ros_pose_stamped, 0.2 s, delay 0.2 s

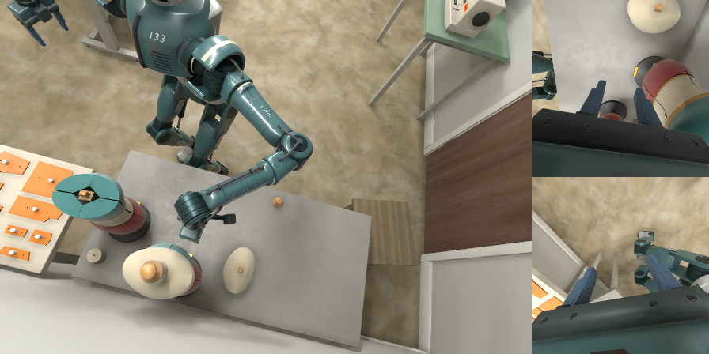R 281 -308 1047, 0 0 -100, -99 -15 0, 79. L 374 480 1014, 0 0 -100, 89 45 0, 46. Base. Camera 432 630 1835, -35 -13 -93, -67 72 15
right_pose: {position: {x: 0.2812, y: -0.3083, z: 1.0471}, orientation: {x: -0.759, y: 0.652, z: 0.000, w: 0.002}}
right_gripper: {position: 0.0793}
left_pose: {position: {x: 0.3740, y: 0.4795, z: 1.0139}, orientation: {x: -0.524, y: -0.852, z: 0.001, w: 0.001}}
left_gripper: {position: 0.0460}
base: {forward: 0.0000, left: 0.0000, turn_left: 0.000}

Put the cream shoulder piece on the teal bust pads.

right_pose: {position: {x: 0.2813, y: -0.3084, z: 1.0471}, orientation: {x: -0.759, y: 0.652, z: 0.000, w: 0.001}}
left_pose: {position: {x: 0.3483, y: 0.5717, z: 0.9497}, orientation: {x: -0.531, y: -0.847, z: 0.001, w: 0.001}}
